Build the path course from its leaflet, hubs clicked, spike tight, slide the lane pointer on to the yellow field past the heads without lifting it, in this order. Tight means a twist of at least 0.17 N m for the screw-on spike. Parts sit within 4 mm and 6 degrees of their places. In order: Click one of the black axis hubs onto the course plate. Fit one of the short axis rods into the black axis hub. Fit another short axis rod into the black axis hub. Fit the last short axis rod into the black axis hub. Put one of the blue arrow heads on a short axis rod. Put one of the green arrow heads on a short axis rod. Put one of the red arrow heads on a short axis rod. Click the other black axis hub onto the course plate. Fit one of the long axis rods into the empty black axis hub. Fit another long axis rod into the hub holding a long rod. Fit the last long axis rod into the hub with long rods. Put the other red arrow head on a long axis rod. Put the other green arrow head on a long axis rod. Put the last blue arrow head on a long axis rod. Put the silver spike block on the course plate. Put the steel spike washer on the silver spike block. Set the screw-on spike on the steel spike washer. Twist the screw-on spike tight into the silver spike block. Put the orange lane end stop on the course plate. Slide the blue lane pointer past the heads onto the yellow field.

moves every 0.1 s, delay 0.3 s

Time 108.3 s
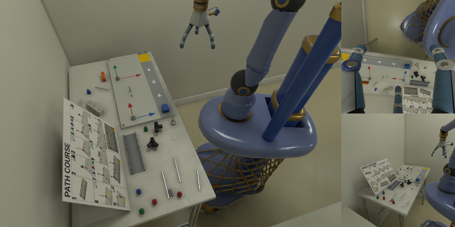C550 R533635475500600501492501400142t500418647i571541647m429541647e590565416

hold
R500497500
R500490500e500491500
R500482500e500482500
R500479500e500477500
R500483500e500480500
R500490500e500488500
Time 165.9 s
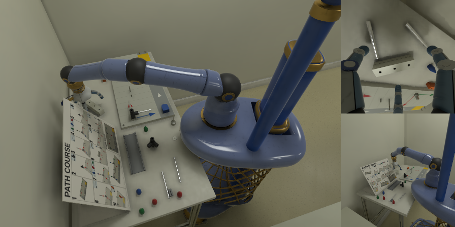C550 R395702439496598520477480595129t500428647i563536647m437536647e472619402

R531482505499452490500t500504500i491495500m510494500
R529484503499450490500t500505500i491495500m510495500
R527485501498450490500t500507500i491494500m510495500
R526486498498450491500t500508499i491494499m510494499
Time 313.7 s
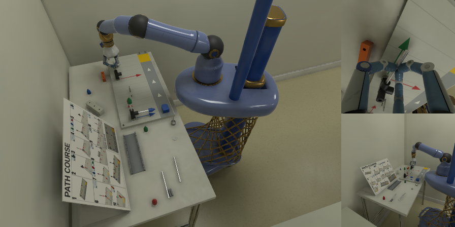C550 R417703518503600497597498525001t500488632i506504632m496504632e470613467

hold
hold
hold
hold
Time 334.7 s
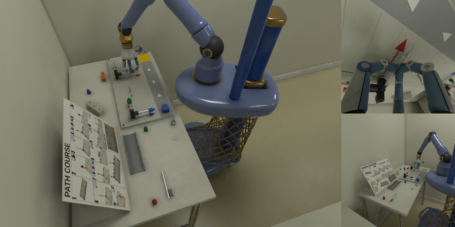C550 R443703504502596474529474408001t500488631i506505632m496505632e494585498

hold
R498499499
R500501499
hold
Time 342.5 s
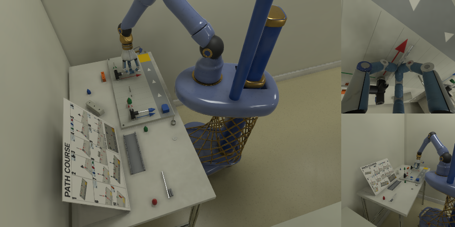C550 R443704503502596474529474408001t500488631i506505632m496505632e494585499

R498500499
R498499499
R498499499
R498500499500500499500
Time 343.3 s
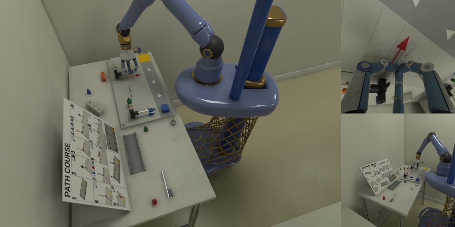C550 R441704503503596474529474408001t500488631i506505632m495505632e493586498

R497499499
hold
R498500499500501500500
R498500500
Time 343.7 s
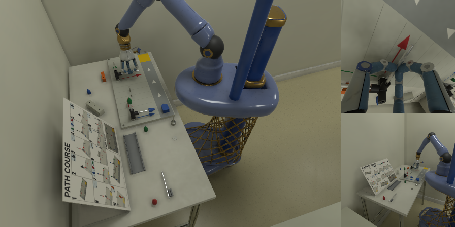C550 R441704502504596474528473408001t500488631i506505632m496505632e492587498

hold
R497500499
hold
R497499499
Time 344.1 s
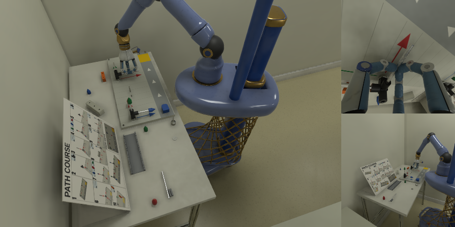C550 R440704502504596473527473408001t500488631i506505632m496505632e492587498

hold
R498500499500500501500
hold
R499500500
R498500500
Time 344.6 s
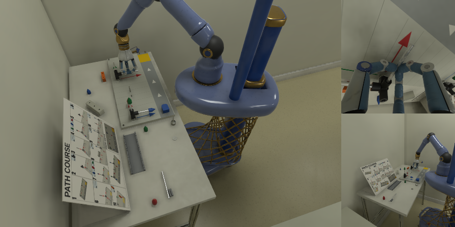C550 R439704502504596474528474408001t500488631i506505632m496505632e492587498

R497499500
R497500499500501499500
R497500499
R497500499
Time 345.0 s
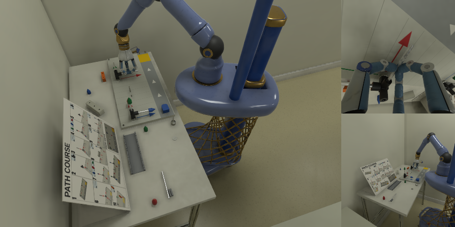C550 R439704502503596473528474408001t500488631i506505632m496505632e492587498

R496500499
hold
R497499499
R498499499501500500500
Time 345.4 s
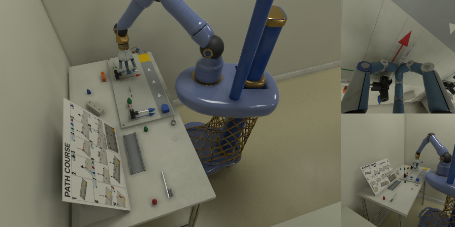C550 R439704502504596473526473407001t500488631i506505632m496505632e491588498

hold
R500500500500500500500
hold
hold
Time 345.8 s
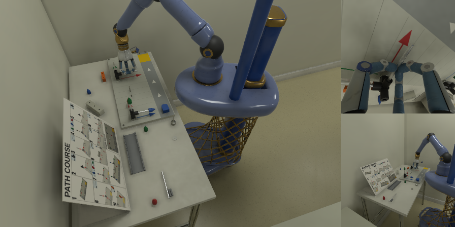C550 R439704502504597474526474407001t500488631i506505632m496505632e491587497

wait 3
Rt500515489i482488481m517488481
Rt500505495i494495491m505495491
Rt500495500i507503499m492502499
Rt500492502i511505501m487505501
Rt500491502
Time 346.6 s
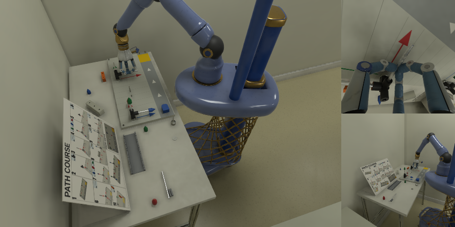C550 R439704502504596474526474407001t500488631i506505632m496505632e491587497

Ri507503502m491503502
Rt500499501m497501501
Rt500501500
hold
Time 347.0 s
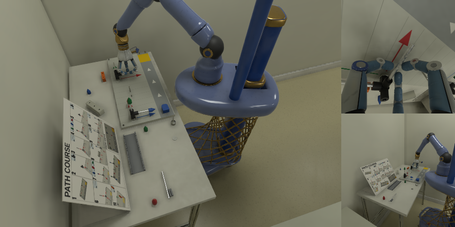C550 R438704502504596474526474407023t500479633i516509633m483510632e491587497

hold
R500497500
R500493502
R504485497500501500500
R511477487501503499500
R521477471501506498500
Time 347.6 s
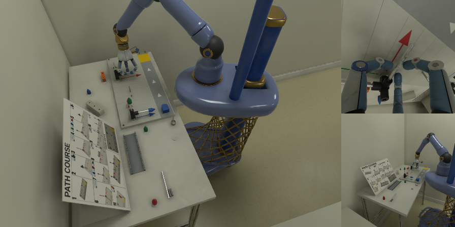C550 R438703502504596474526474407024t500480633i517510633m482510633e492587497

R530483456502510497500
R534488448502512497500
R534491445503513497500
R533493443503514496500
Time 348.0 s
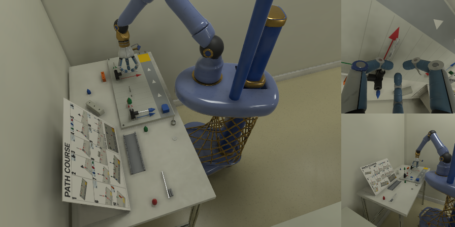C550 R444695494504597475520475405024t500480633i517510633m482510633e499576489

R531494441503516496500
R528495440503517496500
R527497440503517496500
R525498439503518496500
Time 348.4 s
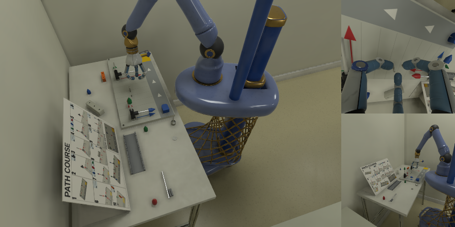C550 R458692470503598479499479402024t500480633i517510633m482510633e509567475

R524498439503519497500
R523498439503519497500
R522499438503519497500
R520499437504520497500
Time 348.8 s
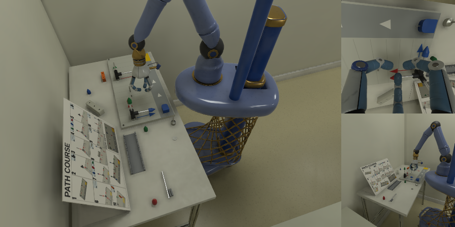C550 R468690445502598483473484405024t500480633i517510633m482510633e516563463

R519500437504520498500e509504464
R519501437503520498500e509506462
R519502437503520498500
R517503437503520499500
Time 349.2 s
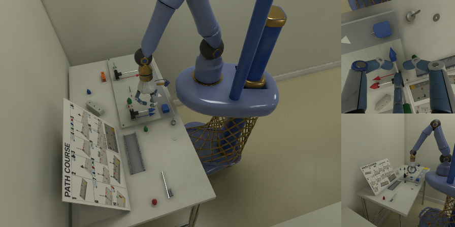C550 R477690418502599488447491416024t500480633i517510633m482510633e519564448

R516504437503519500500
R515505436502519500500
R514507436502518500500
R511510436502517500500
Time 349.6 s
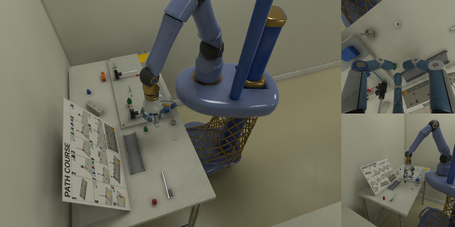C550 R484691392501600493425496434024t500480633i517510633m482510633e523569431

R508512436502516500500
R505514436501515500500
R504517436501514500500
R502521441501512501500
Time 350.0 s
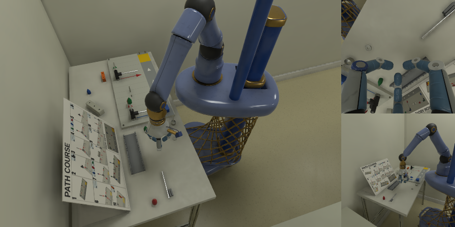C550 R489694365501600497411499455024t500480633i517510633m482510633e526580413

R501524448500510501500
R501523464499507500500
R499519484499504500500
R498512497
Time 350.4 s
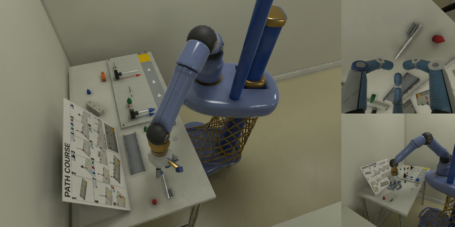C550 R490702339500600501404500472024t500480633i517510633m482510633e526600397

hold
R499501501
R499500501
hold
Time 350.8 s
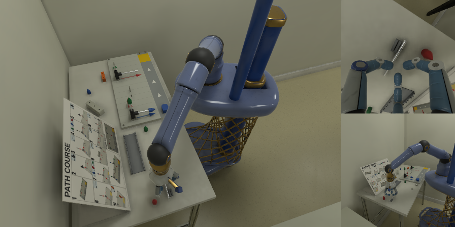C550 R491709332500600501403500477024t500480633i517510633m482510633e525606394

hold
hold
R500500500
R500502500
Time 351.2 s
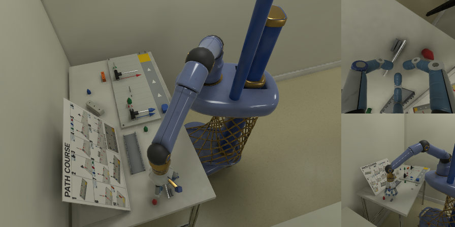C550 R490709333500600500403500477024t500480633i517510633m482510633e525606394

R501504501
R501505501500499500500
R501505501
R501505501
R501505501
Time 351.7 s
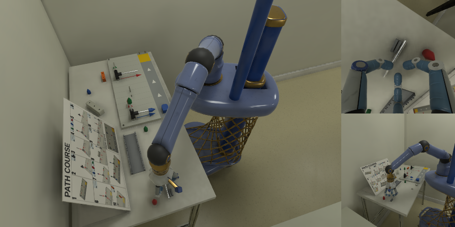C550 R491710333500600500403500477024t500480633i517510633m482510633e525606394

R501505500
R500505500e504503498
R500505500
R501505501
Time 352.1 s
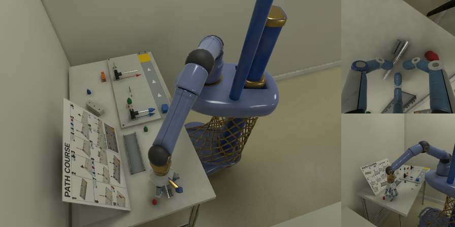C550 R491713333500600500403500476024t500480633i517510633m482510633e525608393

R501506501
R500506501
R500505500
R500500500
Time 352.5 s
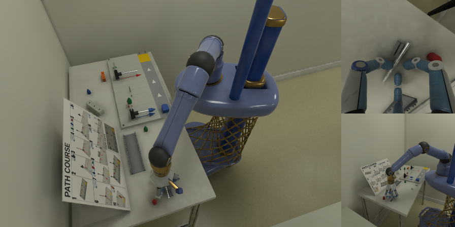C550 R491715333500600500403500477024t500480633i517510633m482510633e526609393

hold
hold
hold
Ri500501500
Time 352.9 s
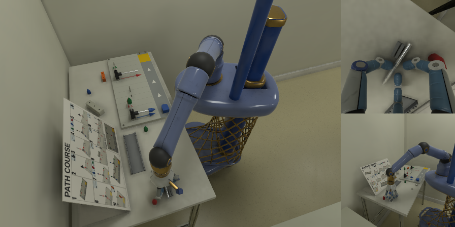C550 R491716333500600500403500477024t500480632i517509632m483510633e526609392

Rm500501500
Rt500502500i499500500m502500500
R500499500t500505500i496498500m504498500
hold
Rt500504500i496497500m504497500
R500499500t500504500i496497500m504497500
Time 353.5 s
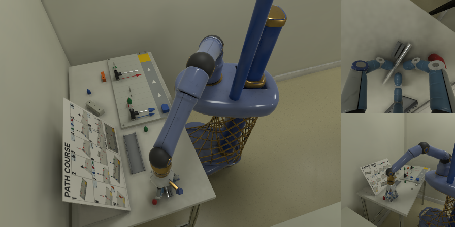C550 R491716333500600500403500477021t500482632i516510632m484509633e526609392

Rt500504500i496497500m504497500
Rt500504500i496498500m505497500
Rt500499500i496497500m505497500
Ri495497499m505497499
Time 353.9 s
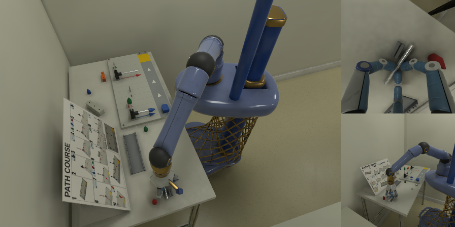C550 R491715333500600500403500477010t500487633i511507633m489506633e526609392

Ri495497499m505496499
Ri495497499m504497499
Rt500507496i493495494m508495494
Rt500514490i485491484m516491484
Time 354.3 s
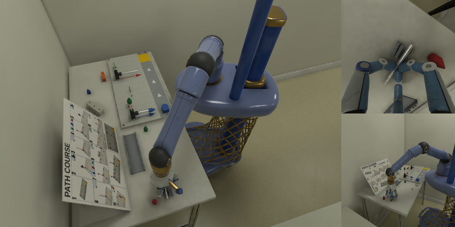C550 R491715333500600500403500477005t500485633i507505633m493505633e526609392

Rt500513491i486492485m515491485
Rt500513492i486491487
Rt500513492i486490486m515490486
Ri485490486m515490485
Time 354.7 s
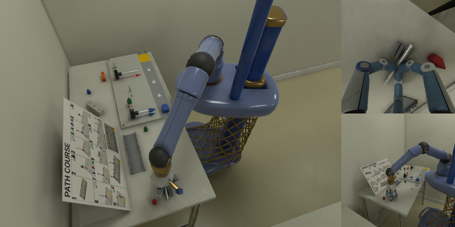C550 R491716333500600500403500477002t500487632i506505632m495505632e526609392

Rt500514491i484489485m516489484
Ri484489484
Rt500514490i483489483m517488482
Rt500515490m518488482
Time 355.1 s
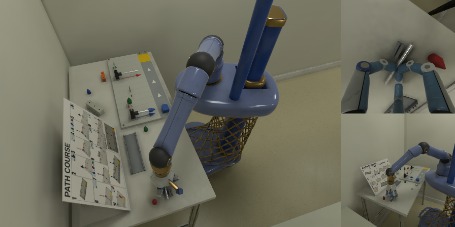C550 R491715333500600500403500477002t500487632i506505632m495505633e526609392

R500496501i482488482m518488481
R500491501t500516489i482488481m519487480
R501478507501497501500i481487480
R502464516504494501500t500516488m520487479
R504455528507490501500t500517488i480487479m520486478
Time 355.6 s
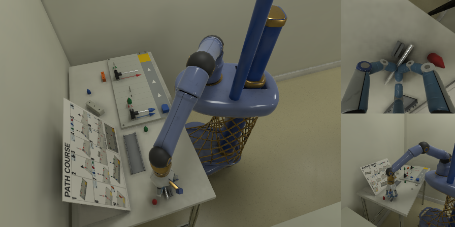C550 R491714333500600500403500477002t500488632i506505632m495505633e526608393

R505453539511486502500t500517487i480486478m521486477
R505453545514482501500
R506453546515480500500t500518487i479486477m521486476
R505455547517479499500t500518486i479486476
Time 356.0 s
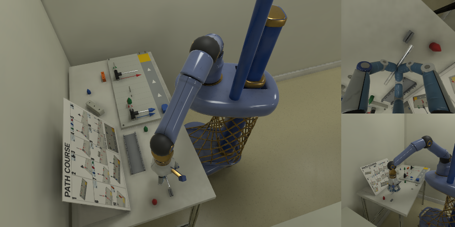C550 R493697344497600508407500463002t500488632i505505632m495505633e530594399

R504456548519478498500
R501459550521476496500
R498463553522475493500
R493468556523475491500
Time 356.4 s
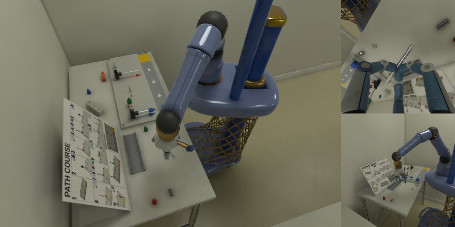C550 R495678364492596528422512438002t500489632i505505632m495505633e535580409

R490473557524475489500e501489513
R487478559525475486500
R485482560525475484500
R481487561526475482500
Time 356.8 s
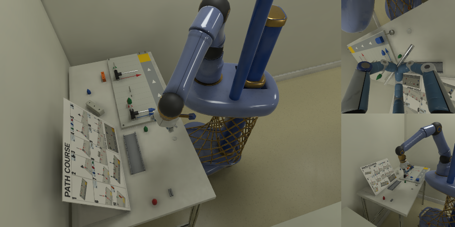C550 R493665387488585552452541422001t500489632i505505632m495505633e536573417

R479491560526476480500
R477495560526477478500
R475498560525478477500
R474500560525479475500
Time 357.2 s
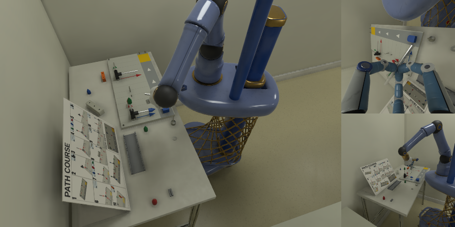C550 R486659413485566573494573432001t500489632i505505632m495505633e533570422

R473501559525480474500e486505499
R471503558524482474500
R469504558524483473500
R466506557523484473500
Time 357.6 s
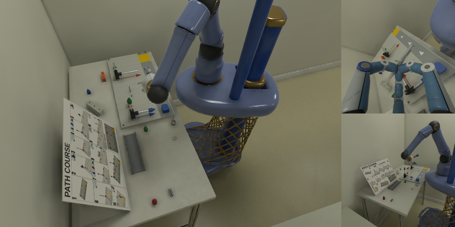C550 R475658439480545587540585466001t500489632i505505632m495505632e527571424

R465507555522485474500
R463508553521487475500
R460510551520488475500
R456512548518489476500
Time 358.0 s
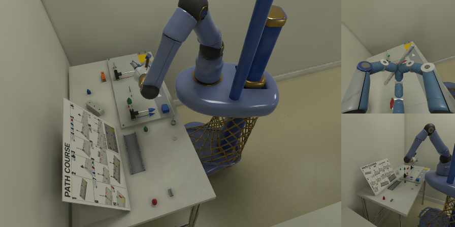C550 R462660463473524593574568504001t500489632i505505632m495505632e517575424

R453514544517490478500
R451517541516490480500e465533498
R450518539515491481500
R453520535513492483500
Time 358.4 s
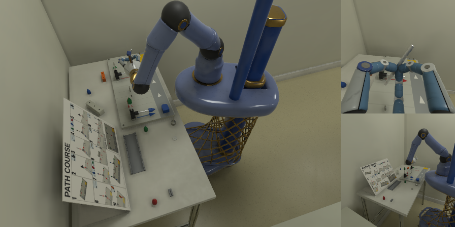C550 R444664483466510593589534529001t500489632i505505632m495505632e502585424

R459522531511493486500
R473521521507495491500
R489516509503497496500
R498510502
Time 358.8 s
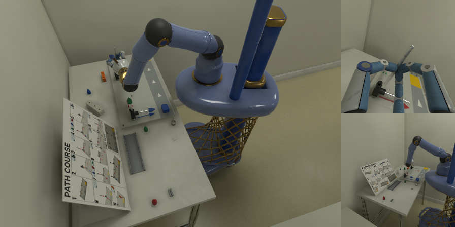C550 R425672498458501591591505542001t500489632i505505632m495505632e488600426

R500505500
hold
hold
R500500500
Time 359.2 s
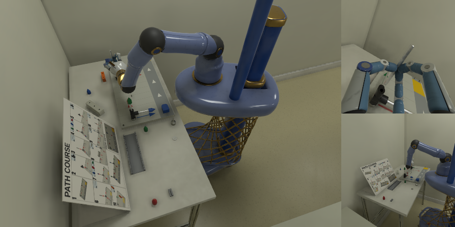C550 R422677500456500590590501544001t500489632i505505632m495505632e485606426

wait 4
R500500499
R501502498499500500500
R501504498498500500500
R501505499
R501505500
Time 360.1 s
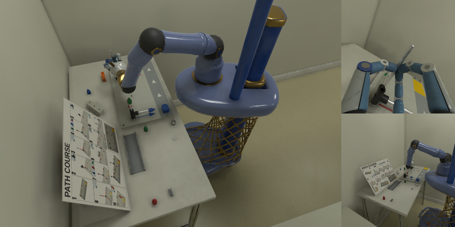C550 R422677500456501590590501544001t500489632i505505632m495505632e485606426

R500505500
R500505500
R500505500
R500505500
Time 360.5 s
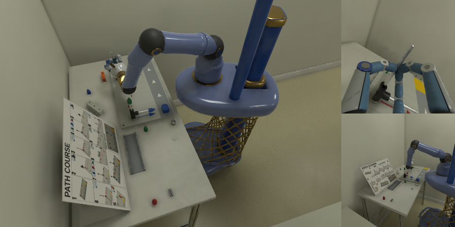C550 R422679499456502590590502544001t500489632i505505632m495505632e484607426

R500505500
R500506500
R500506501
R500505501
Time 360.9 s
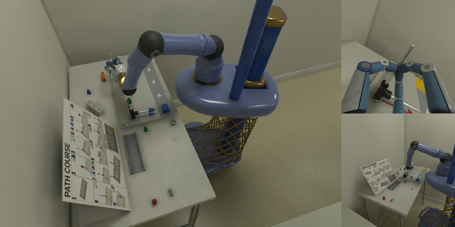C550 R422681499456502590590502544001t500489632i505505632m495505632e484609425

R500505500
R500506500
R500506500
R500505501
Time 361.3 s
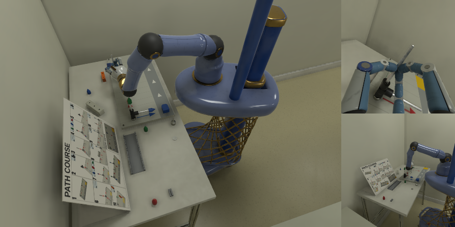C550 R422684499456502590590502544001t500489632i505505632m495505632e483611425

hold
hold
R500500500
hold
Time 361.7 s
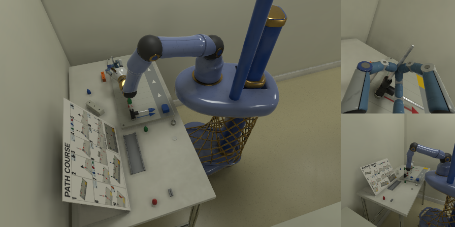C550 R422686499456502590590502544001t500489632i505505632m495505632e482612425

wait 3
Rt500515488i482487480m518487479
Rt500505495i494494491m506494491
Rt500495500i507502499m492502499
Rt500492502i512505501m488505501
Rt500491502
Rt500494501m492504501
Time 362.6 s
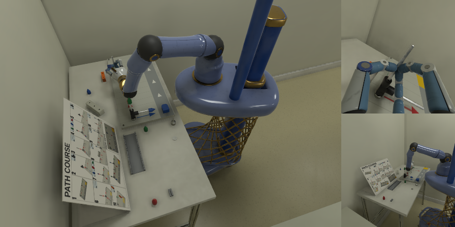C550 R422686499456502590590502544002t500488631i506505631m495505632e482612425

Rt500499500m497501500
hold
hold
hold
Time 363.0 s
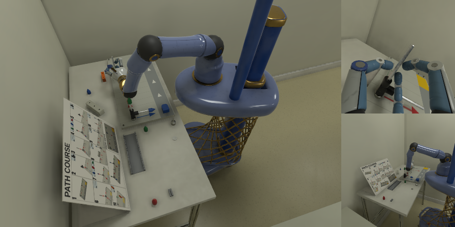C550 R422686499456502590590502544024t500479633i517510633m483510633e482612425

R501500498
R502500495
R508494491
R514483489500500499500
